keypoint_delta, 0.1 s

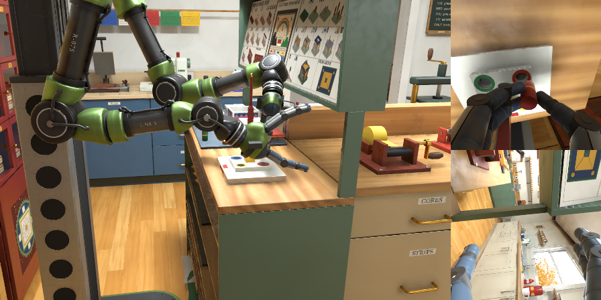R 187 251 901, 100 -5 1, -5 -100 0, 126, tips 0 -75 146, 12 74 147, -12 74 147. L 117 325 1099, -14 98 -17, 0 -17 -99, 12, tips 0 20 145, 12 -9 147, -12 -8 147. Base. Camera 1277, 0 30 95, 100 -1 0

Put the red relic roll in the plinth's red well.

R500500500500500500500500500t500500500i500500500m500500500 L496503501508503511508500488t500486496i500512495m500513494 B500500500
